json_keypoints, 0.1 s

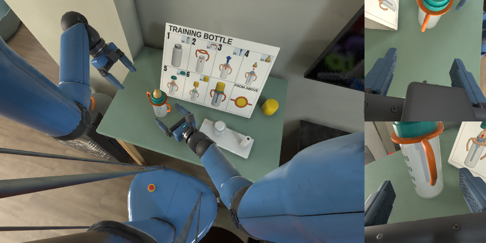R 338 87 59, 48 85 -21, 87 -49 1, 94. L 380 266 170, -5 -54 -84, -100 8 0, 80. Base. Camera 11 -91 764, 40 15 -90, 33 -94 0
{"right": {"points": [279.8, -14.8, 84.8, 288.4, 115.2, 59.0, 387.1, 59.2, 59.7]}, "left": {"points": [386.0, 331.4, 270.9, 330.6, 270.5, 170.3, 430.2, 262.1, 170.2]}, "base": [0.0, 0.0, 0.000]}

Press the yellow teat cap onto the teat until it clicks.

{"right": {"points": [275.1, -18.9, 89.2, 283.6, 111.1, 63.9, 382.7, 55.9, 68.1]}, "left": {"points": [385.9, 331.3, 271.0, 330.5, 270.4, 170.4, 430.1, 262.0, 170.2]}}
